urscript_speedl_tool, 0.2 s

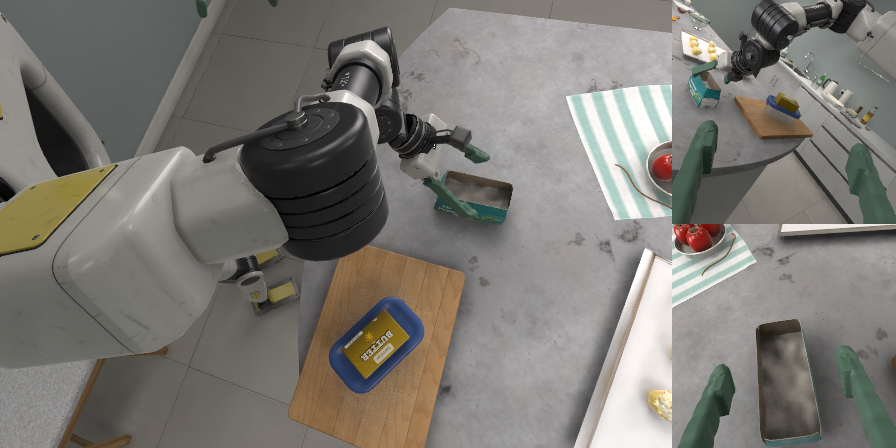R 154 682 290, 67 71 -21, -30 0 -95, 100. L -257 508 607, 45 12 -88, -80 -38 -46, 124. Camera 786, -14 94 31, 99 15 0

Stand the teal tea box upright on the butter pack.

speedl(in_tool([-0.061, 0.000, 0.121, 0.00, 0.00, 0.00]), a=5) # right
rq_move(49) # right
speedl(in_tool([0.000, 0.000, 0.000, 0.00, 0.00, 0.00]), a=5) # left
rq_move(0) # left
